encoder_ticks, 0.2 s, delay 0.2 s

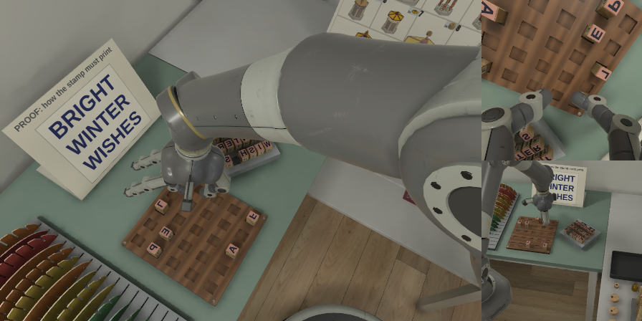R joints -20 37 -6 100 -2 46 -57, 611 165 74, 4 5 -100, 59 80 7, 25, tips 0 -25 176, 30 124 157, 0 23 178, -30 125 157. Torso joints 755. Camera 310 263 749, 40 -28 -87, -51 -86 5
1818,2474,1979,3191,2021,2570,1396,25,0,-25,176,30,124,157,0,23,178,-30,125,157,755

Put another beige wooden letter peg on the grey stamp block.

1654,2477,1906,3208,2067,2547,1730,25,0,-25,176,30,124,157,0,23,178,-30,125,157,755
